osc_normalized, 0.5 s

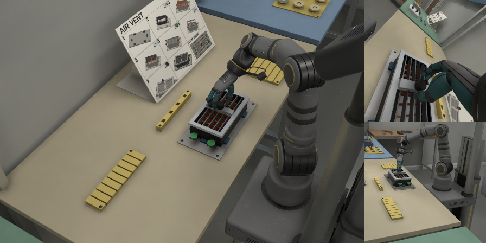R 354 -132 953, 4 5 -100, 50 86 6, 41, tips 13 12 104, 21 65 106, 5 67 105. Base. Camera -70 818 1922, 36 -60 -71, -87 -50 -2

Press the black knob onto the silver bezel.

[-0.003, 0.001, 0.088, 0.000, 0.000, 0.000, -0.16, -0.001, -0.003, 0.000, -0.006, 0.016, 0.000, 0.000, 0.006, 0.001, 0.000, 0.000, 0.000]
